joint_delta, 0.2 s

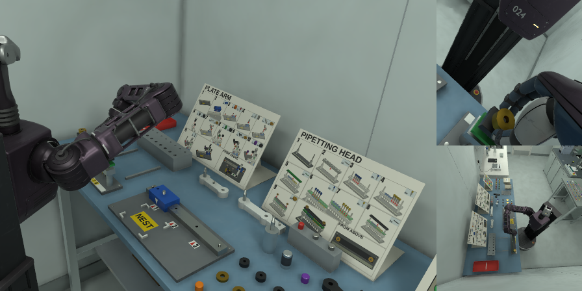R joints 117 29 -120 99 149 -78 -104, 386 -52 145, 0 0 -100, -90 44 0, 23, tips 12 21 105, 20 56 106, 5 56 106, -9 34 55, -18 32 50. Torso joints 620. Base. Camera -619 -765 800, 85 27 -45, 34 -94 7

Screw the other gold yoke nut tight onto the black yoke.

R507591511585461655736484t502513496i499495498m500495497r501500498l500500498 B500500500
